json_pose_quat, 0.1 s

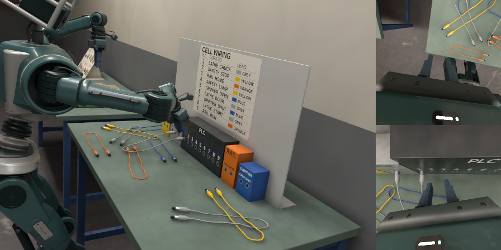R 585 -82 111, 49 11 -86, 23 -97 1, 28. L 328 360 314, 0 0 -100, 0 -100 0, 28. Base. Camera -102 -1300 572, 48 83 -29, 88 -47 11
{"right": {"position": [0.585, -0.082, 0.111], "rotation": [0.025, -0.959, -0.112, -0.259], "gripper": 0.028}, "left": {"position": [0.328, 0.360, 0.314], "rotation": [0.001, 1.000, -0.001, 0.001], "gripper": 0.028}, "base": [0.000, 0.000, 0.000]}

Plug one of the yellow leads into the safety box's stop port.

{"right": {"position": [0.580, -0.133, 0.111], "rotation": [0.042, -0.949, -0.184, -0.252]}}
